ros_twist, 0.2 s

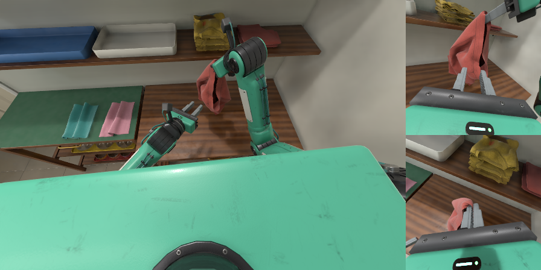R 596 -121 1177, 77 16 -62, 42 -86 30, 3. L 475 -16 1078, 78 -59 -21, -59 -80 7, 30. Base. Camera 117 -5 1527, 44 -5 -89, -11 -99 0

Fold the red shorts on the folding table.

right_twist: {linear: {x: -0.002, y: -0.006, z: 0.000}, angular: {x: 0.00, y: 0.00, z: 0.00}}
right_gripper: {position: 0.002}
left_twist: {linear: {x: 0.002, y: -0.092, z: 0.001}, angular: {x: -0.15, y: 0.31, z: 0.34}}
left_gripper: {position: 0.029}
cmd_vel: {linear: {x: 0.000, y: 0.000}, angular: {z: 0.00}}
